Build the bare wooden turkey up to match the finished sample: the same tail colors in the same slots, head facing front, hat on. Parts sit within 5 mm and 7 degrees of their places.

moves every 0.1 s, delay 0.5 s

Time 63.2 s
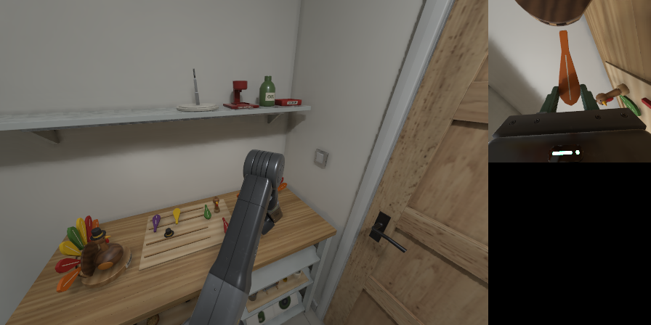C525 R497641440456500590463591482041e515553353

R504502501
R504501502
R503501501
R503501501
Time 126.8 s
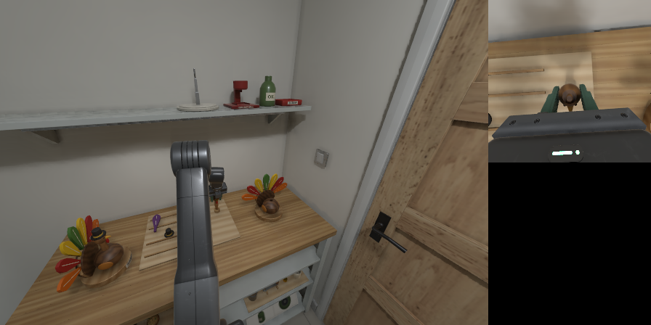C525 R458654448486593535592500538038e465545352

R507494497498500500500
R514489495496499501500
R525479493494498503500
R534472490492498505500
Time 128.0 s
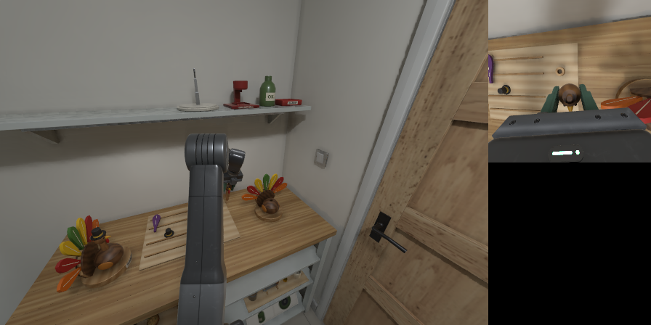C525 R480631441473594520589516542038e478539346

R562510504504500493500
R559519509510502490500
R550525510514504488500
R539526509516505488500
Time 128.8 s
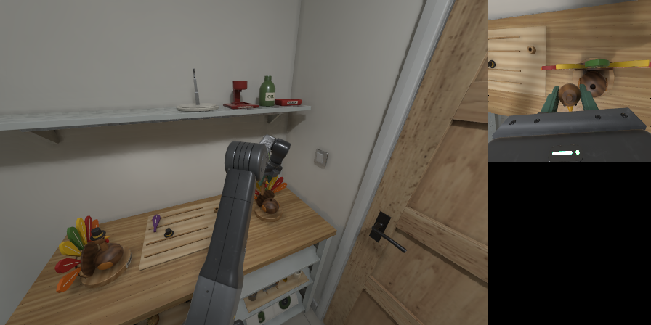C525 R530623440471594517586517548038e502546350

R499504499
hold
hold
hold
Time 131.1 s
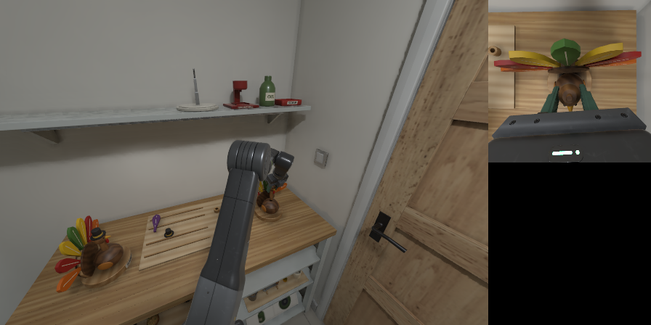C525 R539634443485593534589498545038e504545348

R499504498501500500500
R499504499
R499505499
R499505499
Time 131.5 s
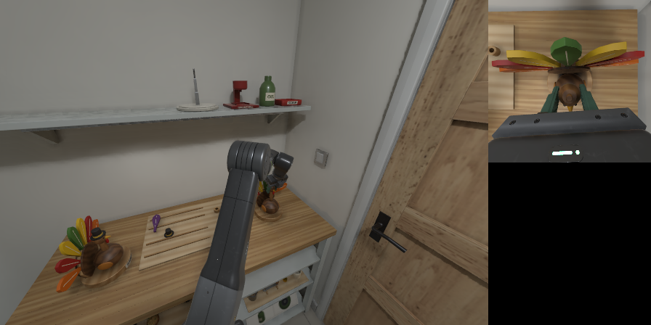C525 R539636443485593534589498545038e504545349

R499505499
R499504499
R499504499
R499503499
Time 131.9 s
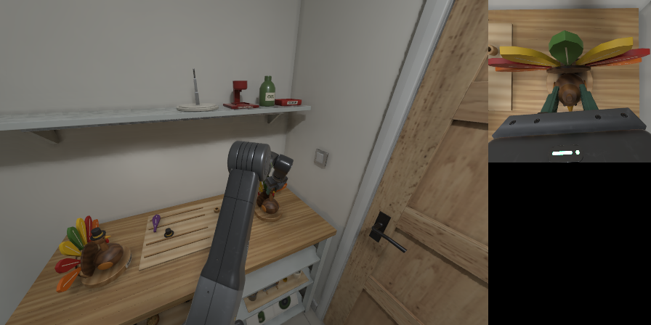C525 R539638443485592535589497545038e504546349

R499502498
R499501498
hold
hold
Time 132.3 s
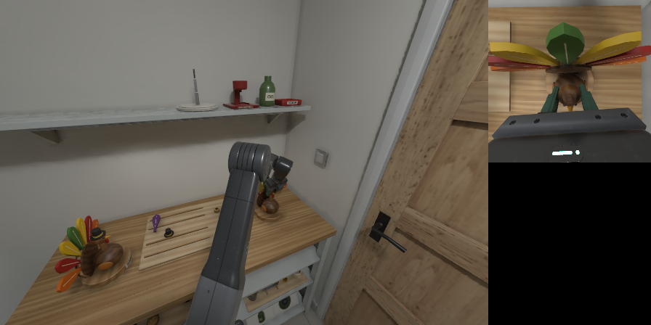C525 R539641443485592535589497545038e505547350

R499501498499500500518
hold
hold
hold
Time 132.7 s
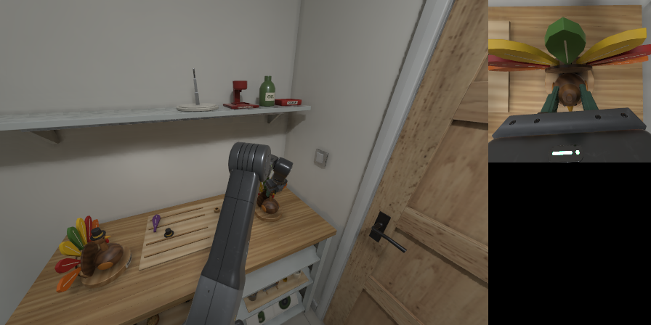C525 R539642443485592536589497545038e505547350

hold
hold
R500497498
R500494497
R501488495
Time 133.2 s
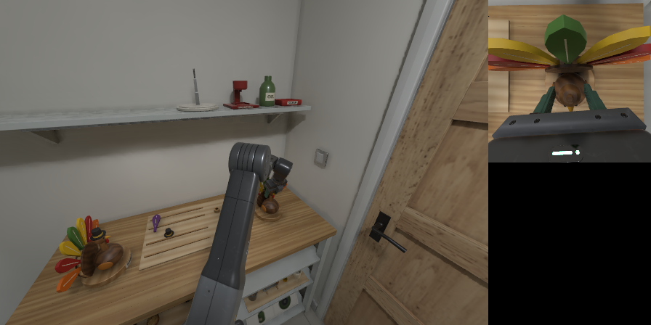C525 R539642443485593535589497545056e505547351

R502481493
R500471491501500500500
R497461490502499499500
R488455489503498497500
R476455489503497496500
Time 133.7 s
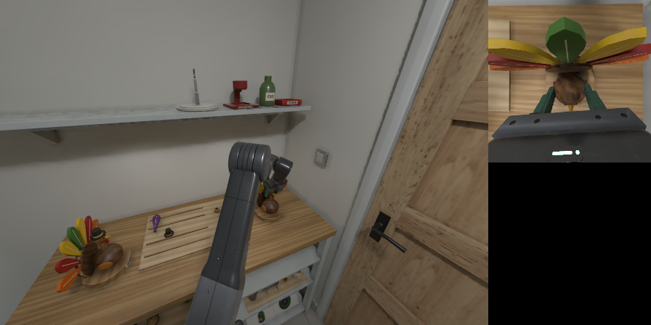C525 R539641443485593535589497545056e505547350

R463461489503496497494
R452474488502496498500
R444490487500495499500
R441507486498494500500
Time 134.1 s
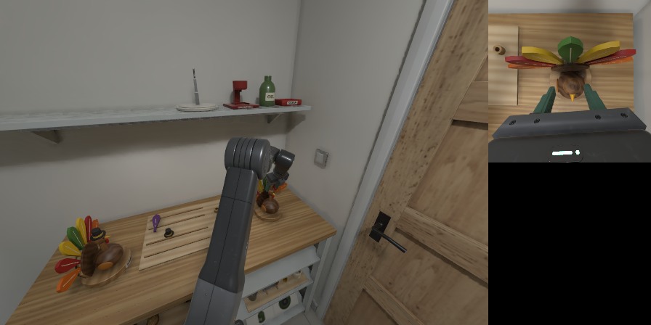C525 R539628439486592536589496546056e503541344

R441521486496494500500
R442529487496495501500
R443533487496495501500
R443535485495495502500
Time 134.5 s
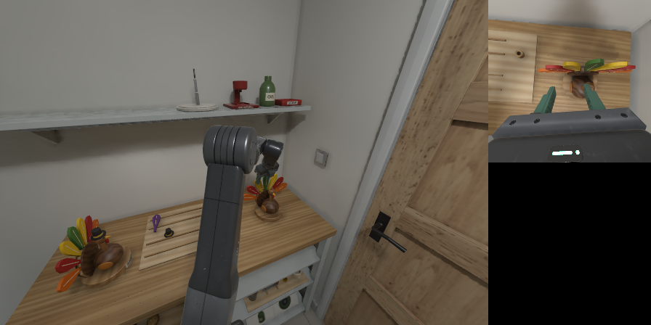C525 R522614435488591539586490550050e494531333

R443535483495495502500
R442533480496495501500
R442529479497494501500
R442524478498494501500
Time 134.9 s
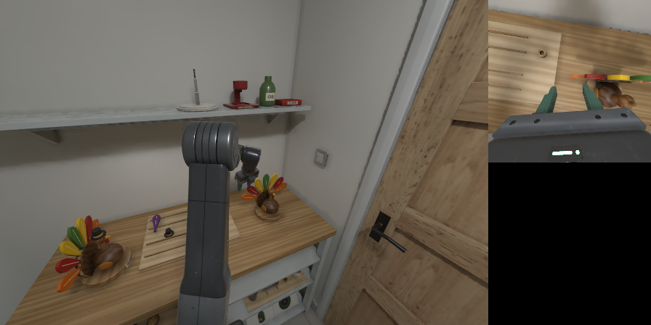C525 R497624430484593533582493557050e484528330

R441520479499494501500
R440516479500494502500
R439514480501494502500
R438513480502495502500
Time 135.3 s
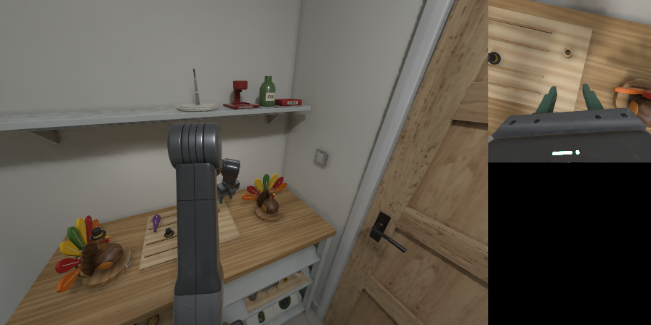C525 R470640422480595525576499565050e473530332

R437513480502495502500
R436514480502494502500
R441515481502495502500
R450517481501496502500
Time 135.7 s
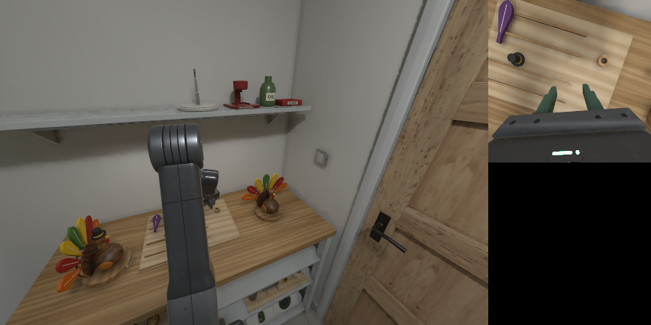C525 R448647414477595523571500570050e466530331

R464516483501497502500
R477512488501497501500
R488507492
hold
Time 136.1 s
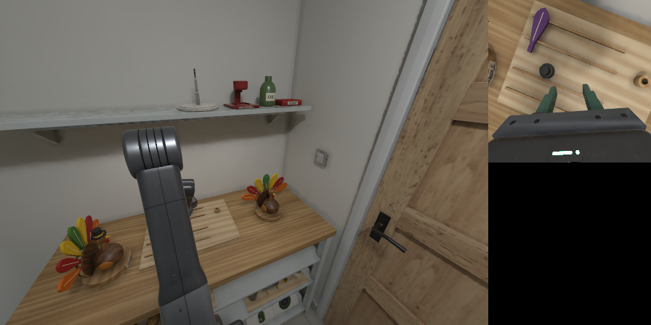C525 R421653406474594524565499576050e454532330

R500499499500500501500
hold
hold
hold
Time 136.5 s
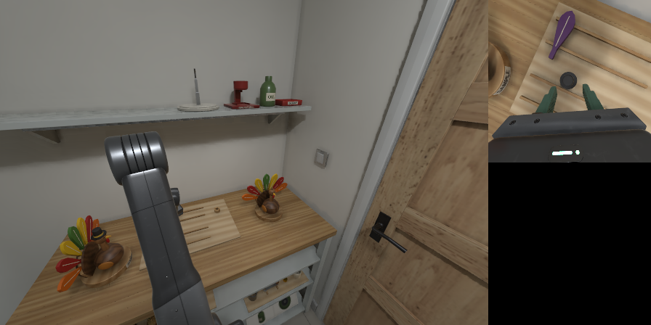C525 R407660400471593524562499578050e445535330

hold
hold
hold
hold
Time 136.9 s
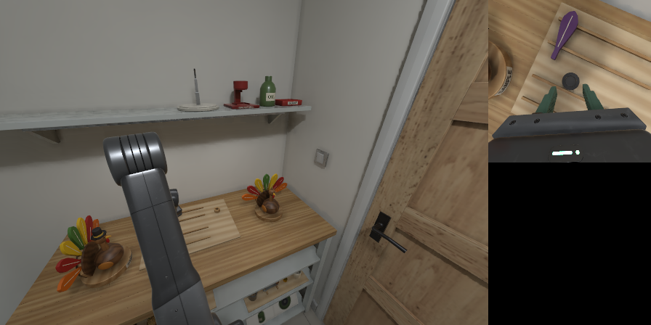C525 R406660400471593524562500579050e444535330

R502500500
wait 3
R500502500
R499506501
R497512503
R495517504
R495519504
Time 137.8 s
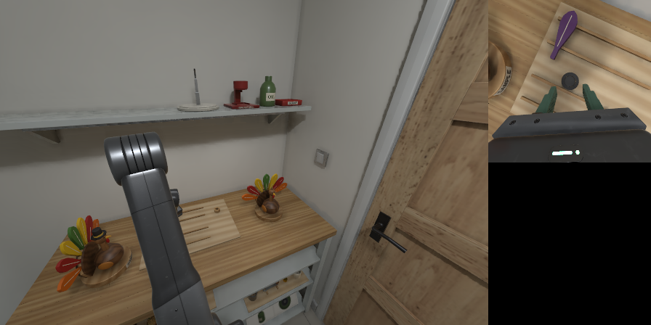C525 R406660400471593524562500579050e444535330

R495519504
R496515503
R497511502
R499506501
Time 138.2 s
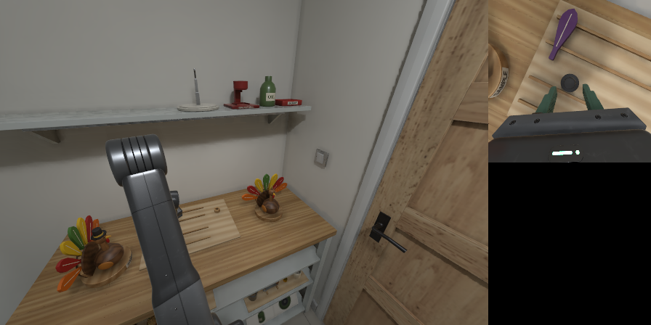C525 R405665402471593523562500579050e441538333

R500503500
hold
hold
R501500499500500500472
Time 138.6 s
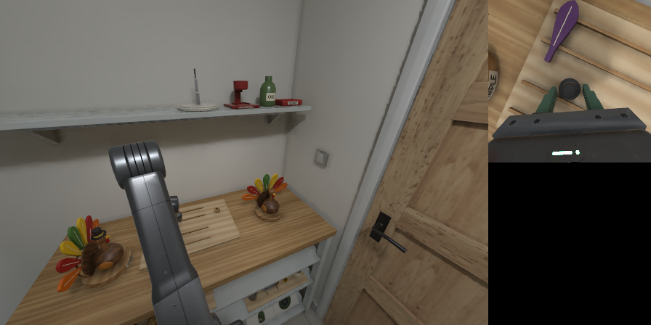C525 R403672403471593524562500579050e438542337

hold
hold
hold
hold
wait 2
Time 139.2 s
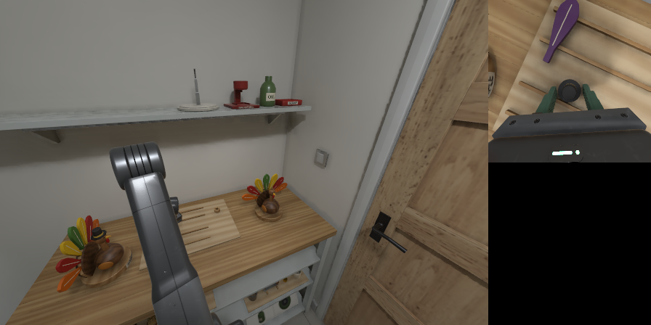C525 R403673403471593524562500579050e438543338

R500499500500500500492
R500497500
R501493499
R501489499
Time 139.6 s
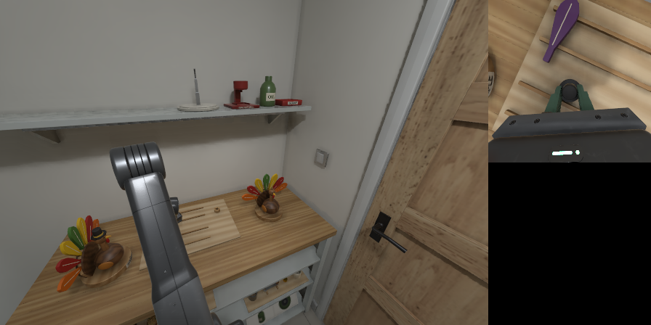C525 R403673403471593523562500579028e438543338

R501486499
R501485499
R501486499
R501491499
R500496499
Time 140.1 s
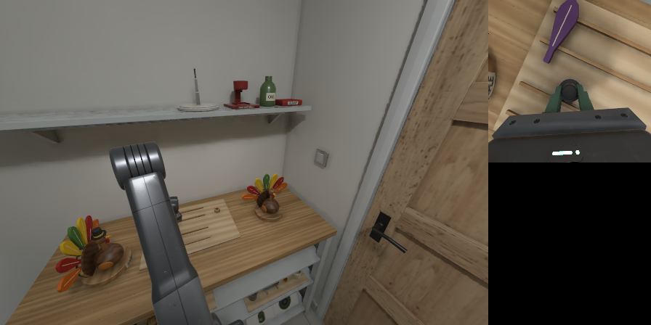C525 R403671403471593523562500579028e439542337

hold
hold
hold
R507496503
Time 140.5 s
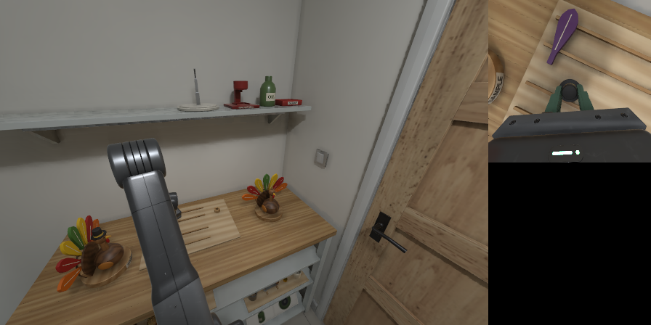C525 R403666403471593523562500579028e440540335

R516492506499500500500
R530487511498499499500
R541482516498499499500
R552478519497499499500
R560475521497499499500
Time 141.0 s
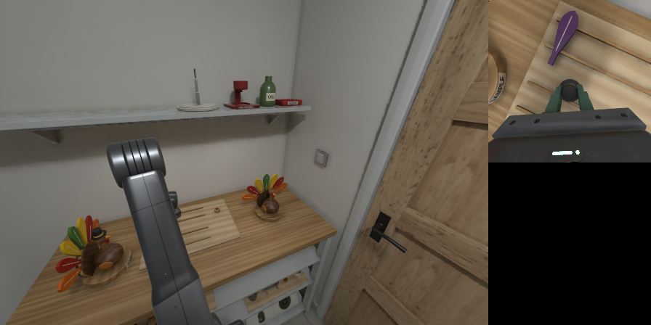C525 R403666403471593523562500579028e440539334

R563473522498499500500
R562471522499499500500
R561471522499499500500
R561473521499499501500
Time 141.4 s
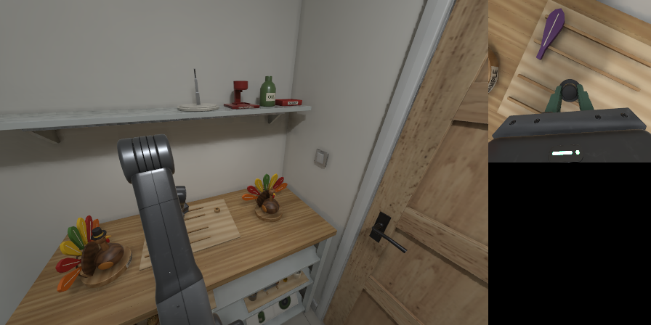C525 R417659409471594521561501579028e451536336

R561472518500499502500
R561469516500498502500
R561467514500498502500
R561467512500498502500
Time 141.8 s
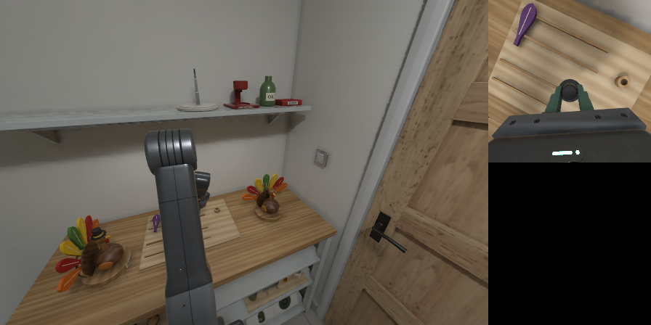C525 R443648419471594518560504580028e465533337

R562468510501498502500
R564470509501498502500
R564472510501498501500
R564476512501498500500
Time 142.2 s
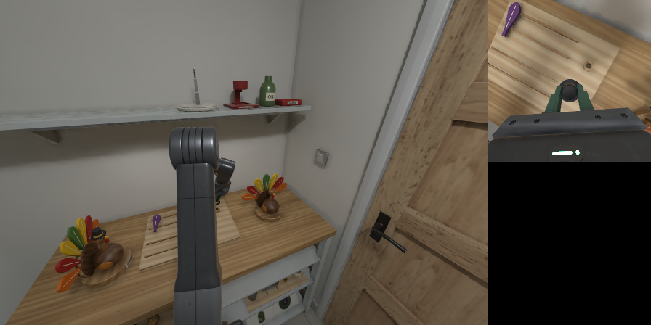C525 R466637426468593516558506581028e475533338

R565483514502499499500
R566492515502500499500
R562503513503501498500
R556511511503502497500
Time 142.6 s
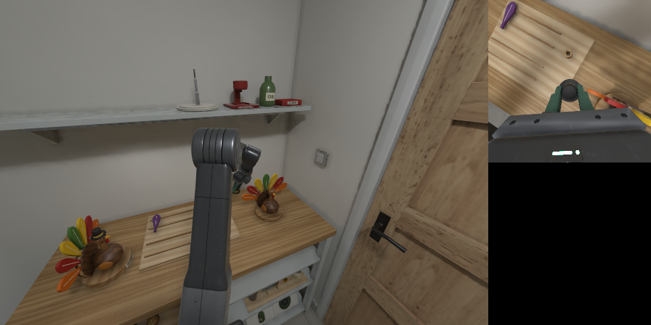C525 R493624431464592516555507583028e487534339

R541515509502502497500
R525516508501502498500
R511513504
R503508500
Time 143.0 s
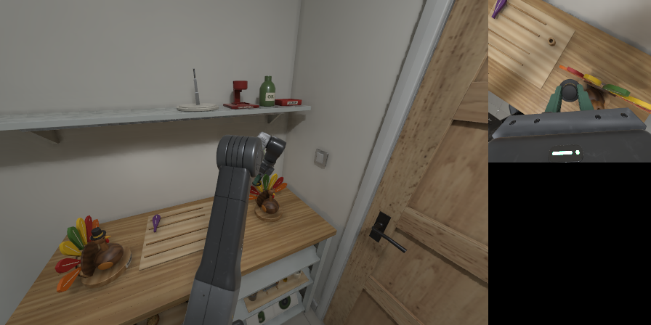C525 R521616437464592517554505584028e500541346

R499503499
hold
hold
hold
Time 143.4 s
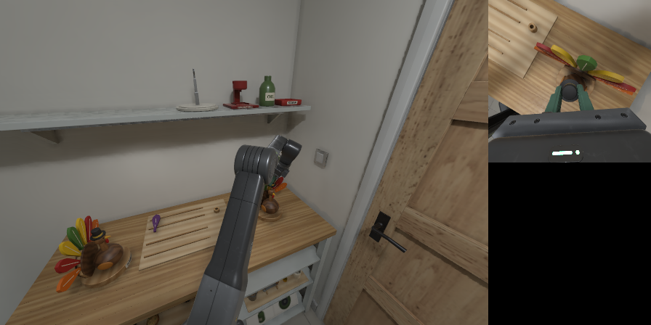C525 R539622441468592520556501583028e509550352

hold
hold
R499499498
R498499497
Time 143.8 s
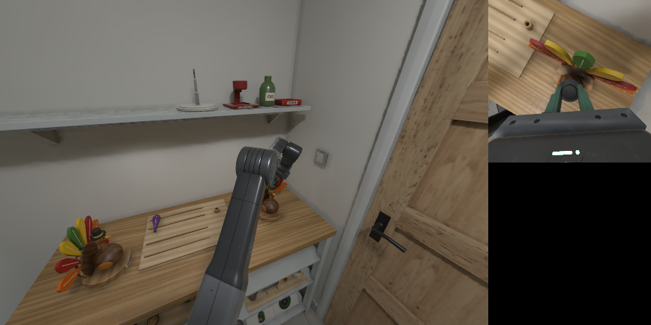C525 R540625442468593521556501583028e510551353

hold
hold
hold
hold
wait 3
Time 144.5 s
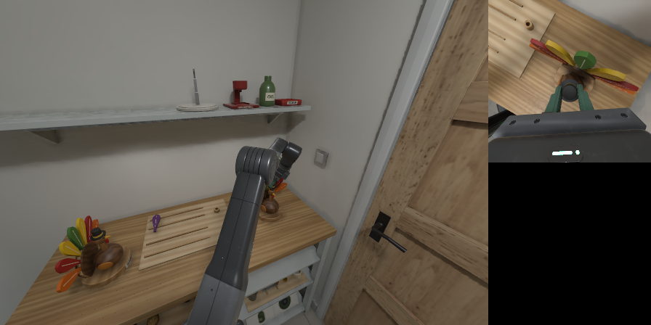C525 R539625442468593520556501583028e509550352

R500500499501500500500
R499502500
R499503500
R499504500
R499504499
R499505498
R499505498
R499505498
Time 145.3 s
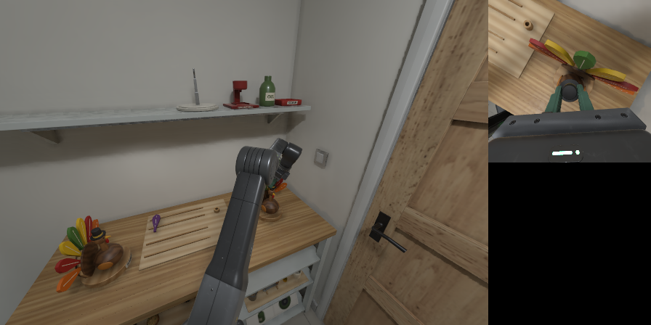C525 R539626442468592521556500583028e509551353

R499504499
R500503499
hold
hold
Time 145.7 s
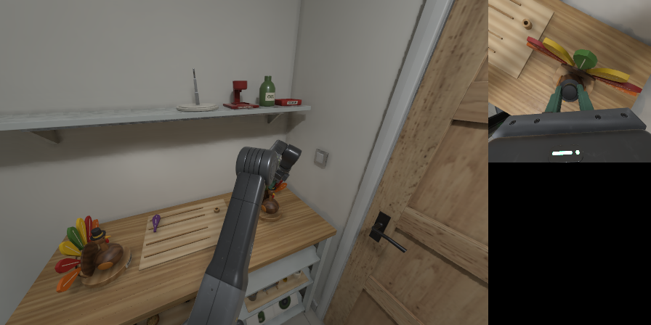C525 R539628442468592521556500583028e509551353

hold
R499500498500500499528
hold
hold
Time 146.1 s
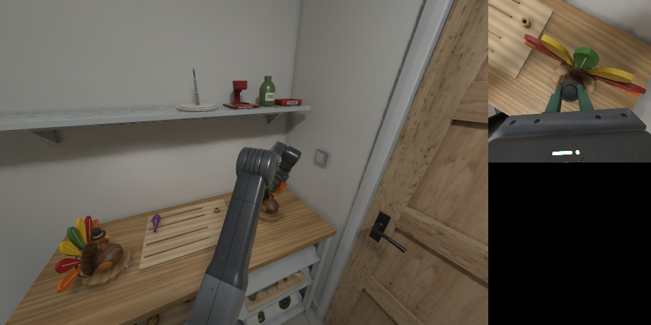C525 R539630442468592521556500583028e510552353

hold
hold
R499499499
hold
hold
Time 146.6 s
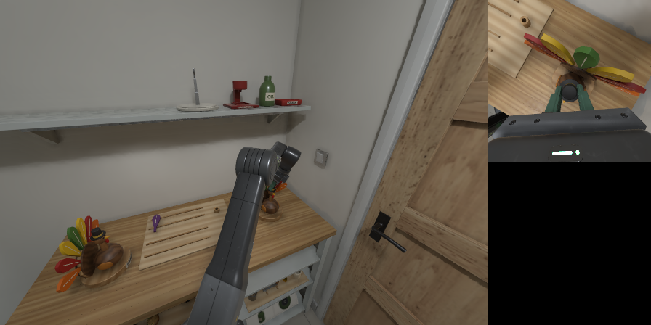C525 R539630442469593521556500583028e509551353

R500497498
R501494498
R503489496
R506483494
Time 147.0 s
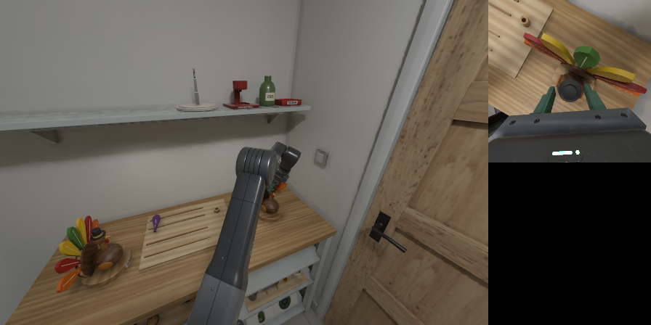C525 R539630442469593521556500583056e509551353

R512476490
R520471485
R528469481500500501540
R535470476500500501540
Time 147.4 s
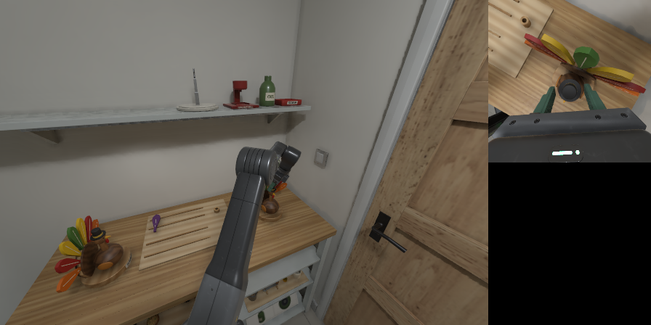C525 R539630442469593521556500583056e509551353

R540471473500500500540
R541471472500500500540
R538474473500500500540
R534478475500500500539
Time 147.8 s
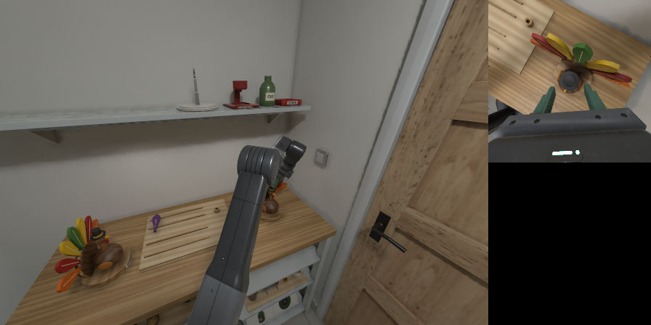C525 R547619437469593521556500583056e513549349

R526483480
R517488486
R509493491
hold
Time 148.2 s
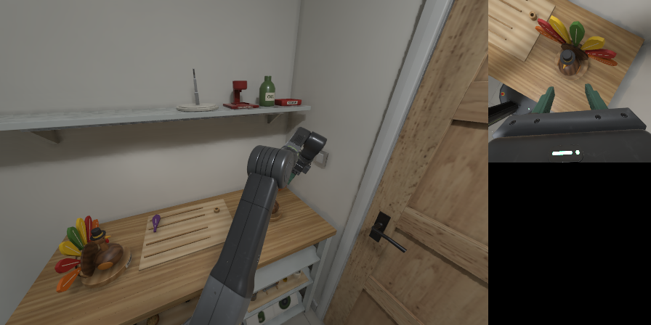C525 R563607427468592521556500583082e521548344

hold
R499499499
hold
hold
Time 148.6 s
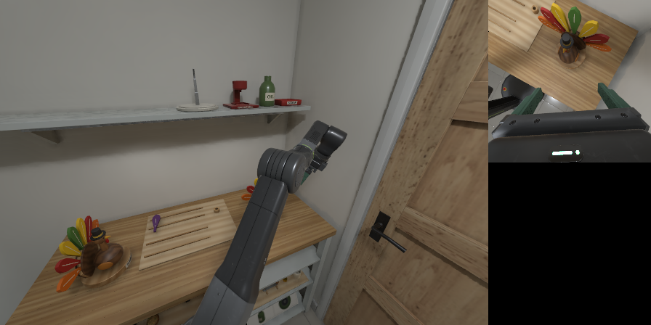C525 R573600419468592521556500583110e525549342

hold
hold
hold
hold
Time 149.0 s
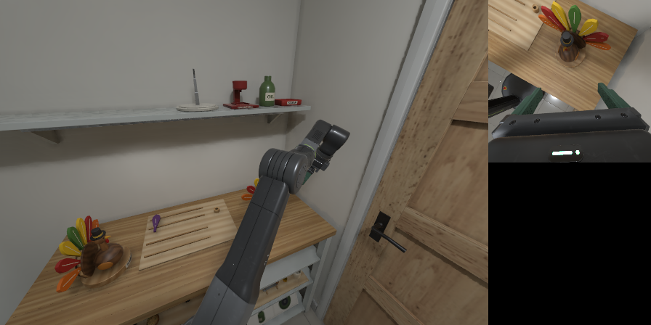C525 R574600419468592521556500583110e525549342

hold
hold
hold
hold
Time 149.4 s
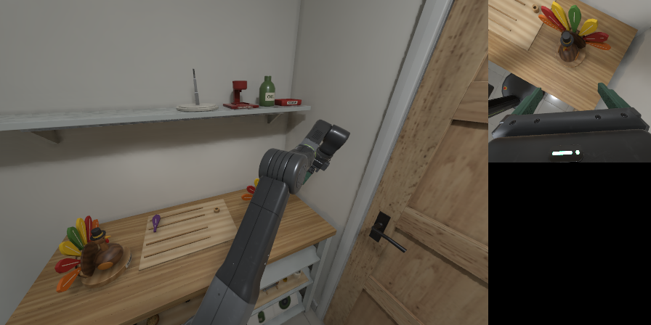C525 R574600419468592521556500583110e525549342

hold
hold
hold
hold
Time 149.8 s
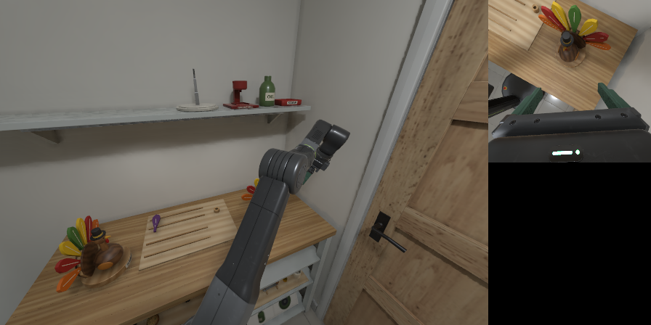C525 R574600419468592521556500583110e525549342

done
